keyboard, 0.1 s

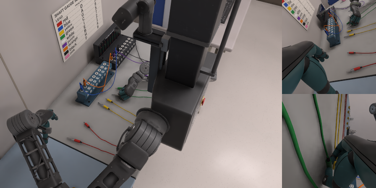R -91 1145 971, -79 61 5, -6 0 -100, 2, tips 17 33 106, 18 58 108, 6 43 73, -10 40 66. L -350 922 589, 0 100 0, -10 0 -100, 96, tips 15 12 123, 21 -106 124, 4 -106 125, -13 -107 122. Base. Camera 1148, 3 76 65, 100 -3 0

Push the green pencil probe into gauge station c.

R> x2 thumb -1 1 -2 index 0 -2 -2
